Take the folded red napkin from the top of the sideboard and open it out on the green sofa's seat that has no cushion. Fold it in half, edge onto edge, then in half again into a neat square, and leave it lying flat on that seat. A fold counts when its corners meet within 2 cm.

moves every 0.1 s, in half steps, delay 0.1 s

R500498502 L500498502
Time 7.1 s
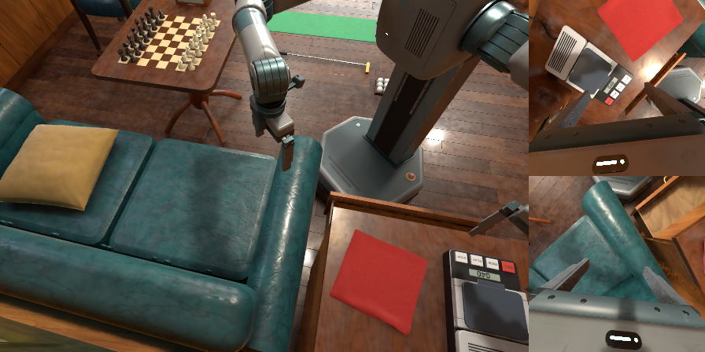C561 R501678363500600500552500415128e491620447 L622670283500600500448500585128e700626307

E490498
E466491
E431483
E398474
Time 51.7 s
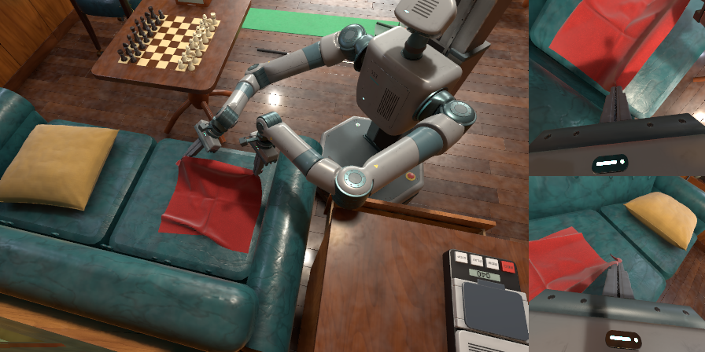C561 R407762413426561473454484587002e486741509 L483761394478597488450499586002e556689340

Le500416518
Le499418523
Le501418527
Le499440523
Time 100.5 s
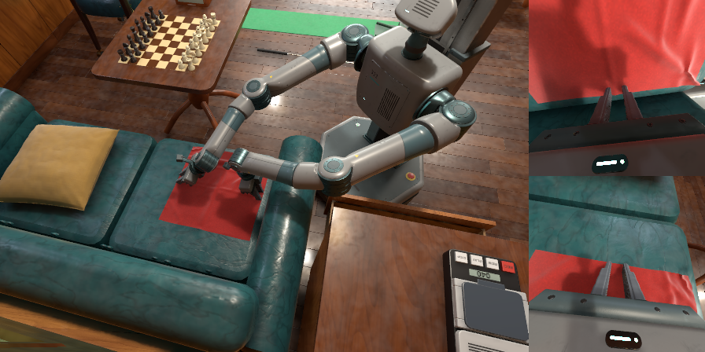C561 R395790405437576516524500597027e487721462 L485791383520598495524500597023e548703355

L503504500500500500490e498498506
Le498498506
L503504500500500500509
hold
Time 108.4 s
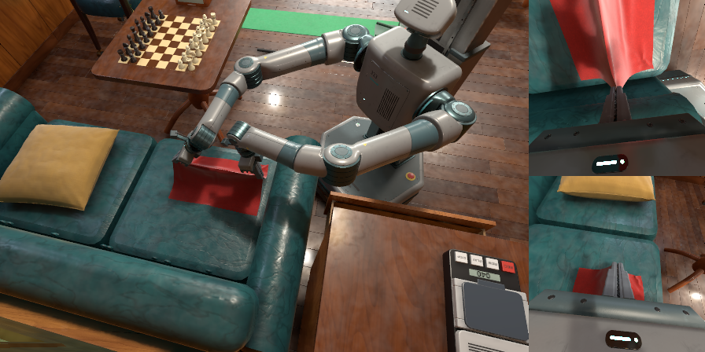C561 R397758415437576515524500597002e478703482 L488760393519598495524500597002e549681356

R523416586 L524416584
R525424596 L526426597
R528428601 L527430600e487458557
R528434601 L527436600
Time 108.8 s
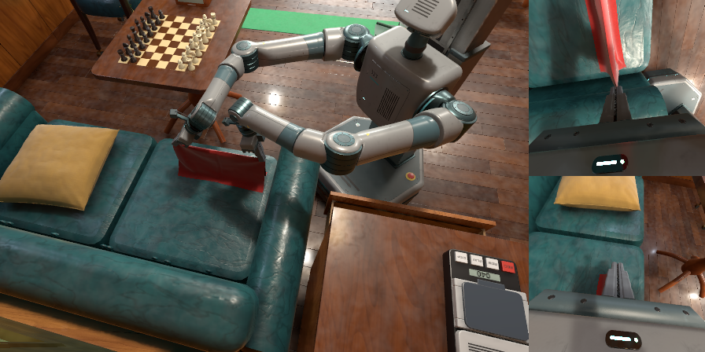C561 R400745428437576515524500597002e476697498 L491747406520598495524500597002e548674362

R527442600 L526444597
R525462593 L526462591
R522484583 L524482582
R518502569 L520502571
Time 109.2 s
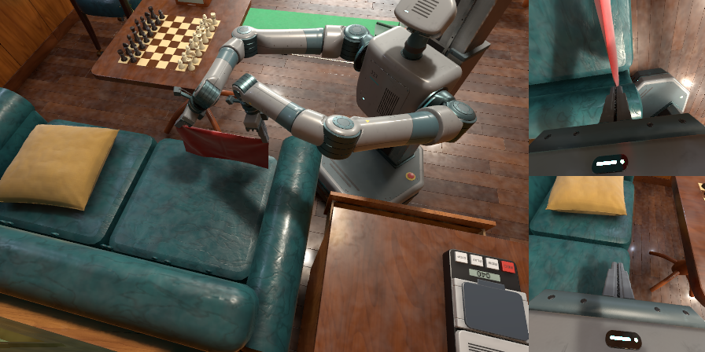C561 R405737445437576515524500597002e477695514 L495738423520598495524500597002e546669370

R514514555 L515516554
R508526528 L508528528
R501538498 L501540498
R495552468e495520468 L494552469e496530483
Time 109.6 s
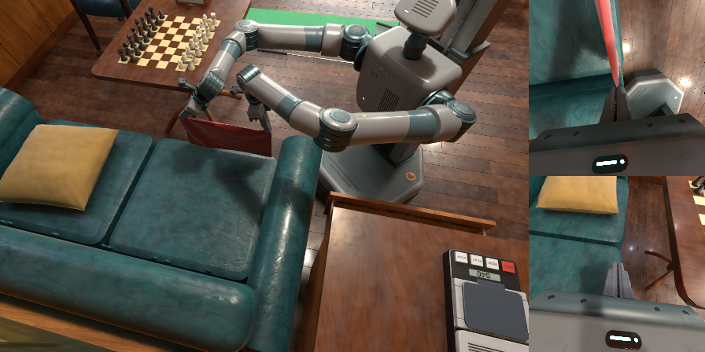C561 R406740451437576515524500597002e478697520 L497741429520598495524500597002e545671374

R489562450 L489562450
R487572435 L488572433
R484580425 L484580425
R482584418 L483586416
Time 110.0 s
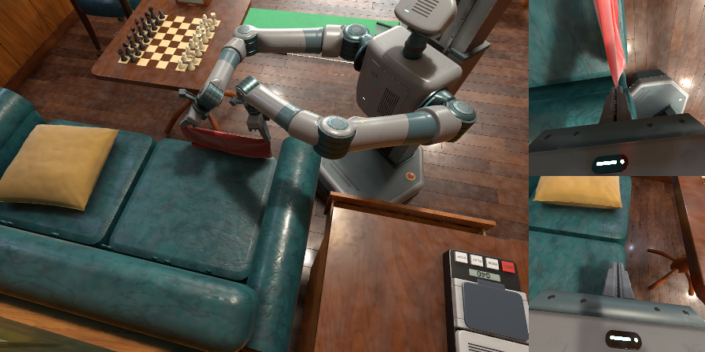C561 R404750444438577516524500597002e477701511 L495751422520598495524500597002e545677368

R482586415 L480586414
R482584415 L482586415e506552464
R482584415 L482586415
R481580417 L482582415
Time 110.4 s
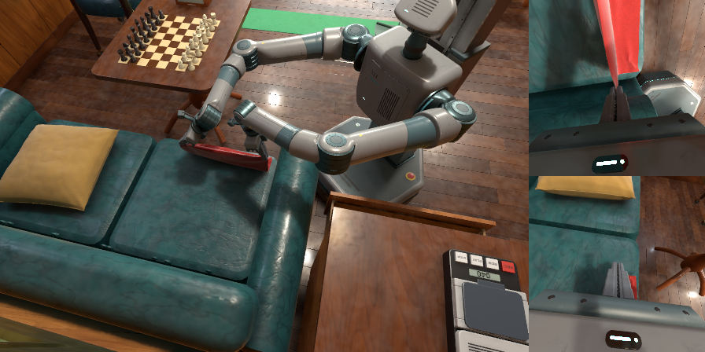C561 R401764430438577516525500597002e477708496 L492765409520598495524500597002e546686361

R482576418 L482576415
R482572418 L482574415
R482570418 L482570418
R482562421 L484566422
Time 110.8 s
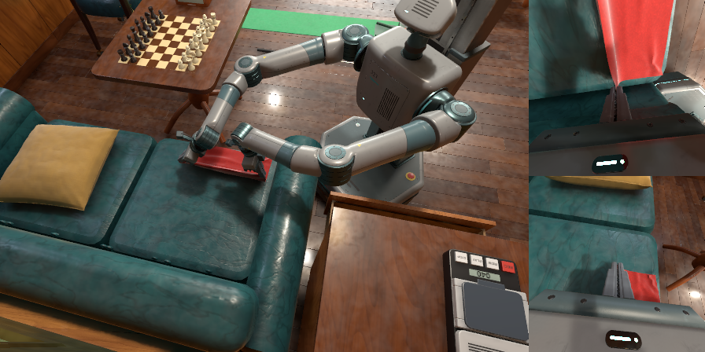C561 R397778416438577516524500597002e480715479 L488779394520598496524499597002e547694357

R484554425 L484556425
R486542432 L486544432
R487530440 L488532439
R489520450 L489522450
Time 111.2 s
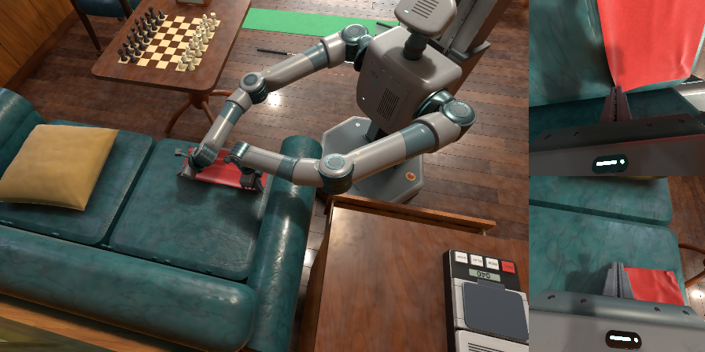C561 R395786406438577516524500597002e487719461 L486787384520598496524499597002e548700354

R492512462499500502513 L492514462499500502513
R498504477 L496506476
R502494488499500502509 L499498489499500502520e496500505
R502478494 L501480493e495488503
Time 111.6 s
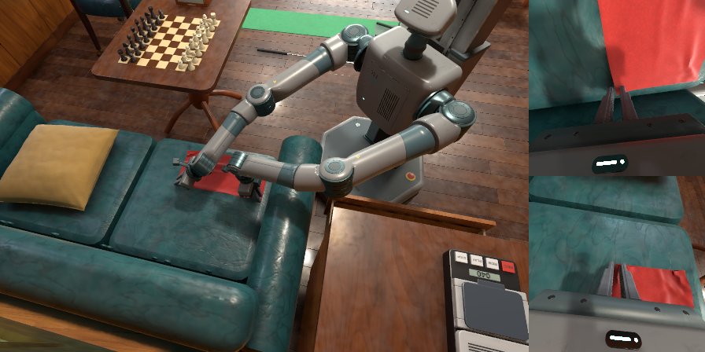C561 R393789400438577516525500597024e492719451 L484790378520598495524500597024e549702354

R502460494500498500500 L498462496
R507446501500496500500 L496446502501500506500
R515438507501494498503 L490438512502500510500
R527438524500490497500 L479440535505500519500
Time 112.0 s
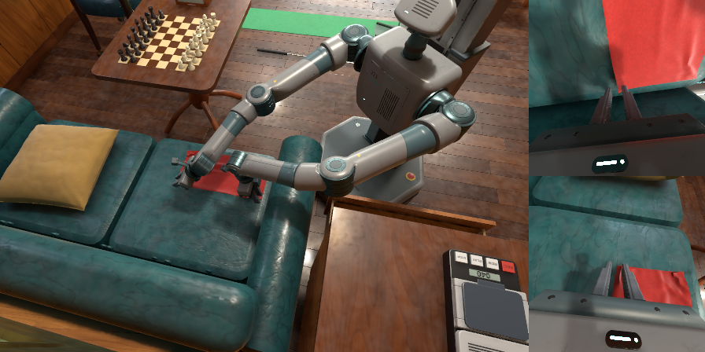C561 R393783399437577515523500597027e489716455 L484784377518598495524500597024e549697352

R538440536499486494500 L470442553507500529503
R547444549499482492500 L464444566509500536500e516460474
R552444553498478490503 L462444575511500540500e515460476
R549450548498480490500 L464450569511500537500
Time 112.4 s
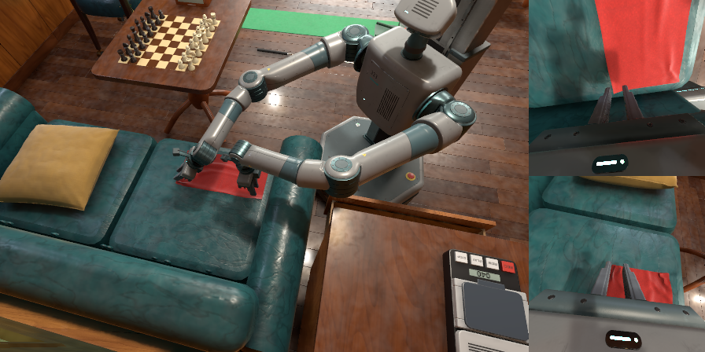C561 R400773405439578509514500599030e481712474 L478774387501600499524501597027e552690348

R541460541499484492500 L471460557509500530500
R528474526 L482474537506500521500
L492484519
hold
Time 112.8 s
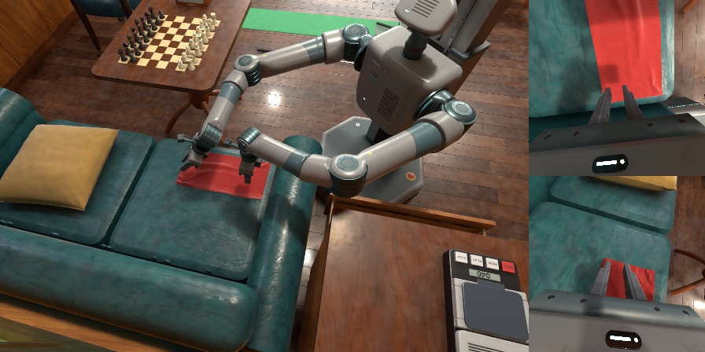C561 R405768410441580504507500600030e478709486 L474770394487599502523501597027e553687346

hold
hold
R512498507501492496500 L494500498500496503500
R523502513504484493500 L484504497500490503500
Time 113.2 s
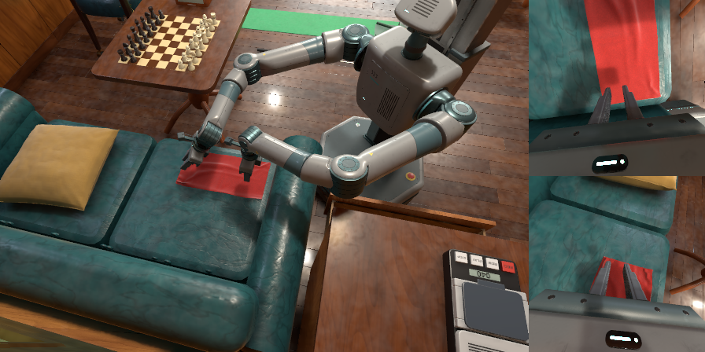C561 R405768410441581504507500600030e478709486 L474769394486599503523500597027e553687346

R538506526506472487500 L473508496499482507500
R550510534507464482500 L463510495499476507500
R559512538509458479500 L455512494500472510500
R564514542508456478500 L453512495500470510500
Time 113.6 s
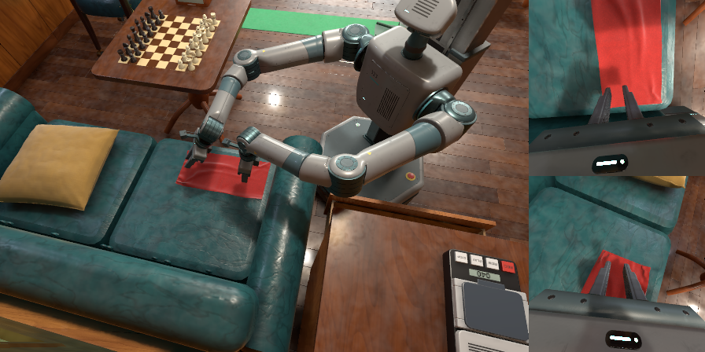C561 R411769414447585499492497600030e477709496 L469771393483599501514501599027e551688349

R565514543509454476500 L451512493498470512500
R565514543509454476500e501492574 L452512492498470512500
R565512543509454476500 L452512492498470512500e484510536
R565512543509454476500 L451512491500470513500
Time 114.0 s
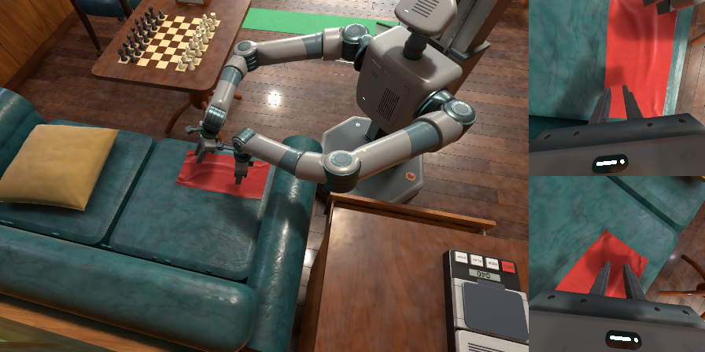C561 R422772422460591490464494593030e477708509 L460773392477597497495502600027e549690354

R567512545509454476500 L451510493500470513500
R567512545509454476500 L452510492500470510500
R567514545509454476500 L454512493500470510500
R567514545510454475500 L452512492498470512500
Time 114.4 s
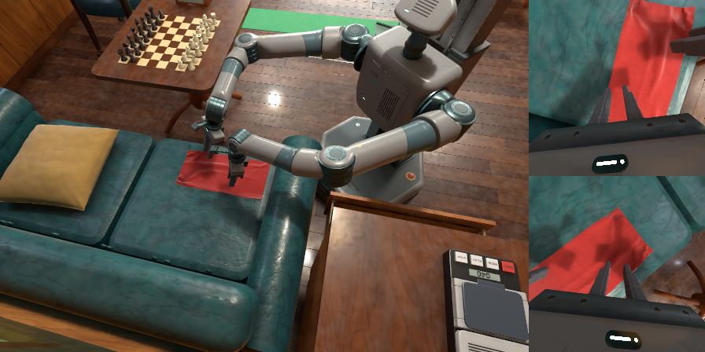C561 R431774428473595487444495583030e478707518 L453775391473596494481501598027e546693360

R563514539511454478500 L455512494498472512500
R559514533514454480500 L460514495497474513500
R553516520515454481500 L466516500497476513500
R547518513517454486500 L470520501497480513500
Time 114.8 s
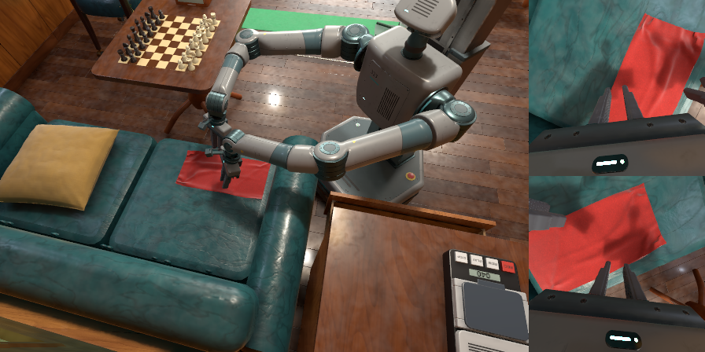C561 R441777434489599488423499564030e479707522 L446778390469594488464500593027e544696366

R543520504519452487500 L473520504494482513500
R540520502519454490500 L477520502494482513500
R534518500516460490500 L482516506494486511500
R527512499514468493500 L486512504495488509500
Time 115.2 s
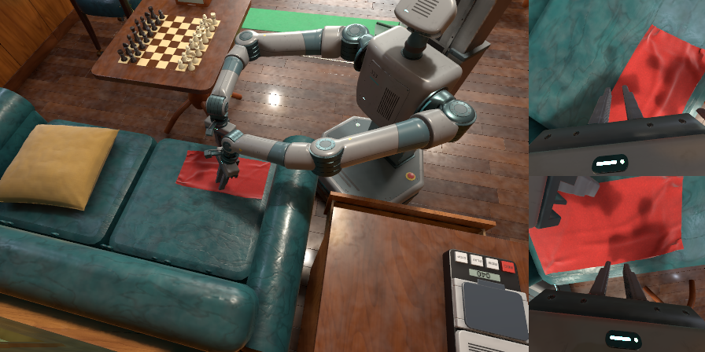C561 R447780435496600495410499545030e478708517 L442781391465592482456500590027e542699372

R517506501509480495500
L496502502
hold
R503498500
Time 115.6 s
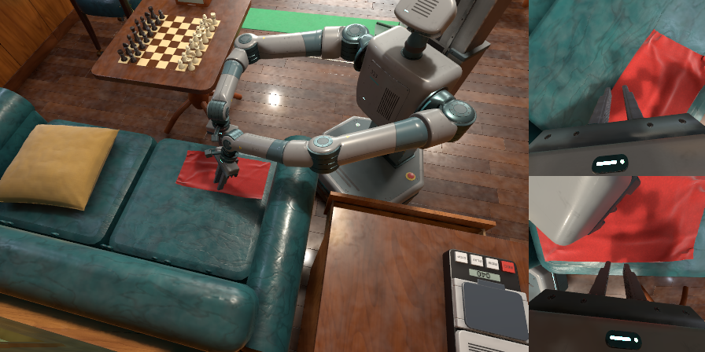C561 R449782435500600500406500534030e478708515 L440783392463591479453501588027e542700374

hold
hold
R504516498500498500500 L506510499
R504534498500494500500 L506524499
R507550498500492500500 L507538498
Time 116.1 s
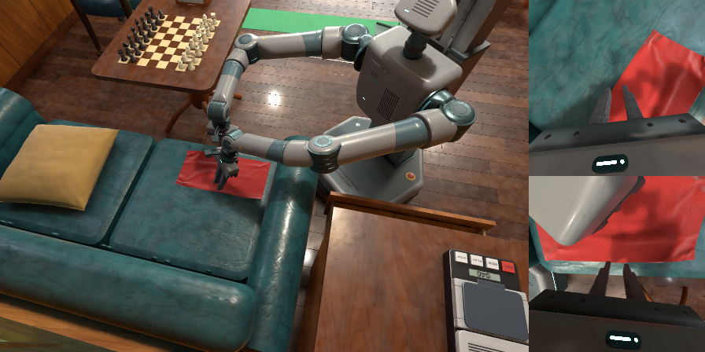C561 R450784435500600500406500533030e478709515 L440784391463591479453501588027e542701374

R506552499500492500500 L506542499e498530512
R504540498 L504534501e502524510
R503526500 L503522500e498518512
R501512498499498502500 L503510500
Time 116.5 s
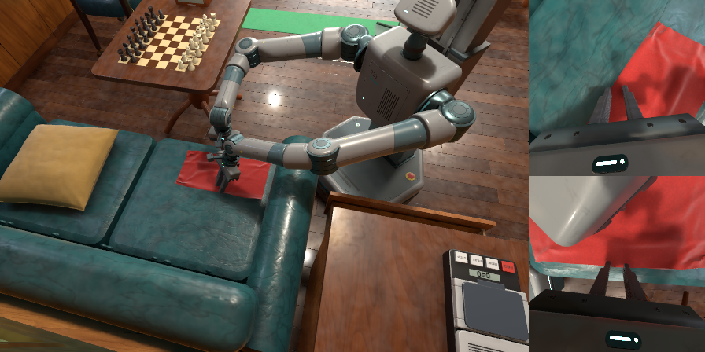C561 R450791435500600500405500530030e478713514 L441790391463591479453501588027e542704375

L503504500502500501497
L503502500502500501509
hold
R502502501
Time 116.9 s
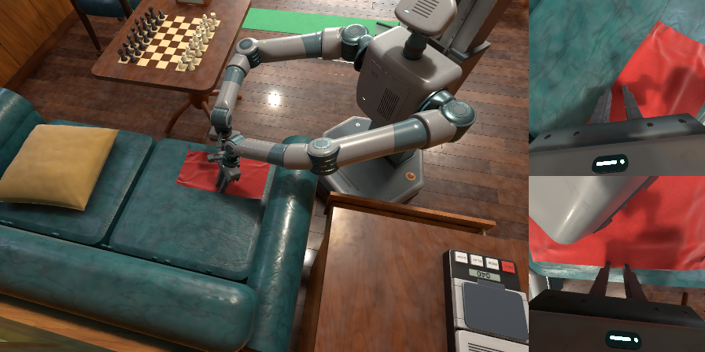C561 R450792435499600500404500529030e478713514 L441790391462590480453500588026e542704374

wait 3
L503504500
R502504501500500500490 L503504500500500500490
R502504501500500500490 L503504500500500500490
R502504501501500498490 L503504500498500499492
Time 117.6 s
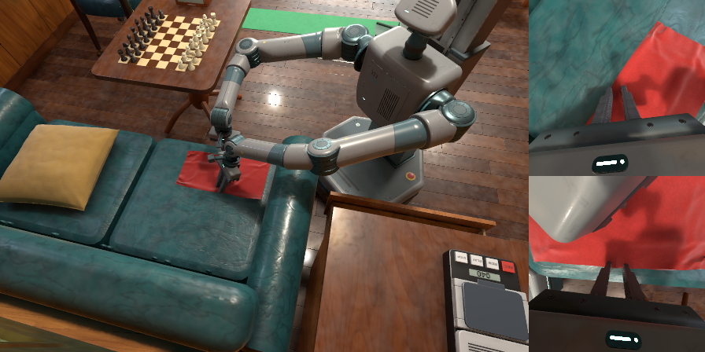C561 R450792435500600500404500529020e478713515 L441790391462590480453500588016e542704374

R502504501501500498490 L503504500500500497492
R502504501503500500495 L503504500501500498495
R502504501502500501495
L503504500500500500500
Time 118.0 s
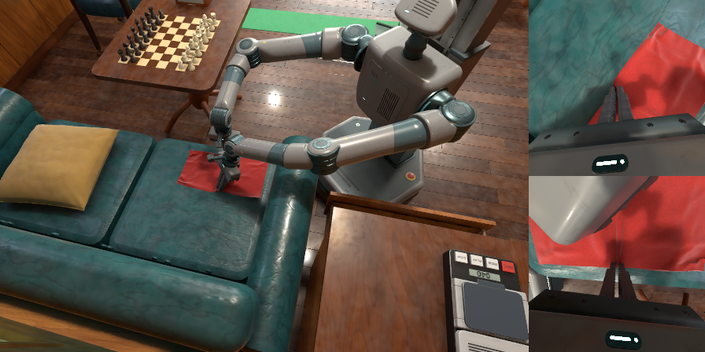C561 R450792435500600500404500529006e478713514 L440790391463591480453500588002e542705375

hold
hold
hold
hold
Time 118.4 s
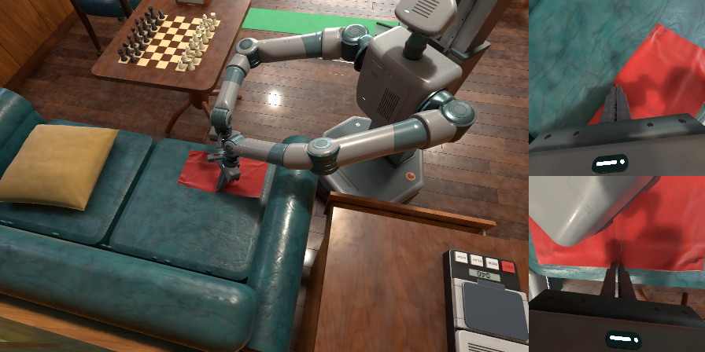C561 R450792435499600500404499529006e478713514 L440790392462590480453500588002e542705375

hold
R502502501 L503502500
R502490501 L503490500
R502474501 L503476500
R502448501e496468499 L503448497
R502426501500500500490e496460505 L503424497
R503434500 L504434498
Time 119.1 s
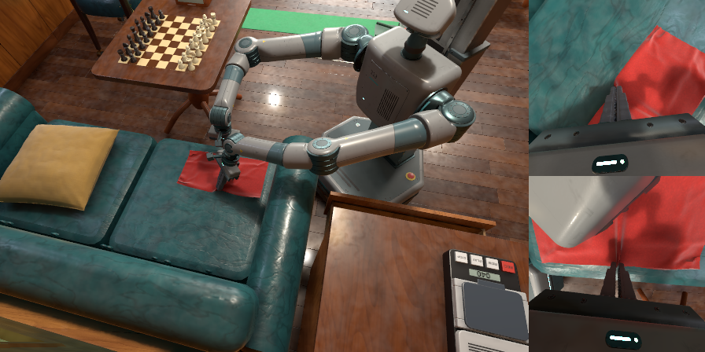C561 R450786435499600500404499529005e478710515 L440785392463590480453500588002e542701373

L503460500
hold
hold
R502496501
